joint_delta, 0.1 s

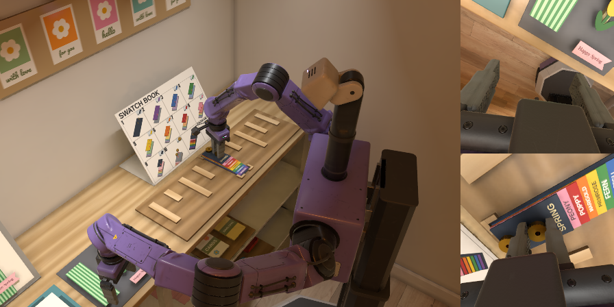R joints 140 -11 -23 105 47 -52 106, 489 -337 49, 0 0 -100, -78 63 0, 23. L joints 135 47 36 89 -34 -89 50, 544 340 123, 0 0 -100, 0 -100 0, 94. Torso joints 680. Camera 69 904 1150, 22 -73 -65, -96 -28 0

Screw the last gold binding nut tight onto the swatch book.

R500500500500500500501514 L500500500500500500500500
